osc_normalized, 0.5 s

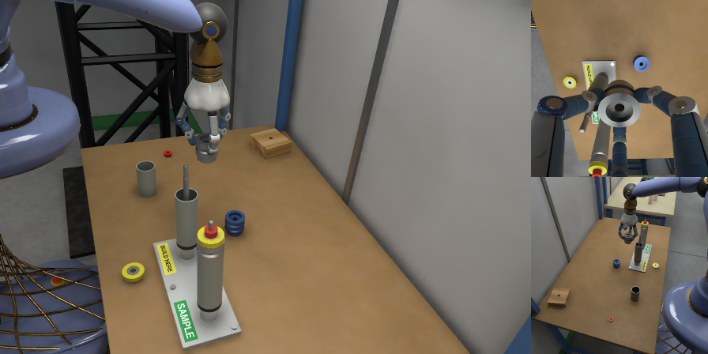R 469 -307 280, 1 0 -100, 85 -53 1, 42, tips 0 -29 146, 25 14 146, -25 15 146. Base. Camera 212 -1103 791, 37 72 -58, 91 -40 9

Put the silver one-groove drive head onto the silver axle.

[-0.328, -0.281, 0.261, -0.005, 0.004, 0.016, 0.61, 0.000, 0.000, 0.000, 0.000, 0.000, 0.000, 0.000, 0.000, 0.000, 0.000, 0.000, 0.000]
